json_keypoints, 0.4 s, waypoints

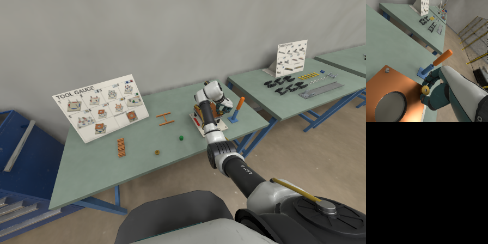R 571 -374 962, 1 0 -100, 11 -99 0, 20, tips 15 28 124, 24 63 125, 6 63 125, -10 42 57, -22 41 51. Base. Head -12 48. Camera 74 -20 1502, 65 -14 -75, -21 -98 0
{"arm": {"points": [570.1, -373.7, 1082.5, 568.5, -353.9, 962.5, 573.1, -393.2, 962.4], "thumb": [14.8, 28.3, 123.9], "index": [23.8, 62.9, 125.2], "middle": [5.6, 62.9, 125.2], "ring": [-10.3, 42.1, 56.6], "little": [-21.7, 41.2, 51.4]}, "base": [0.0, 0.0, 0.000], "head": [-0.210, 0.838]}

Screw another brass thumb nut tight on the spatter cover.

{"arm": {"points": [571.4, -371.7, 1083.3, 572.7, -360.1, 963.2, 568.6, -384.7, 963.4], "thumb": [15.7, 39.4, 120.9], "index": [22.8, 55.9, 123.2], "middle": [5.5, 56.0, 122.2], "ring": [-10.6, 42.3, 56.3], "little": [-21.7, 42.2, 50.4]}}
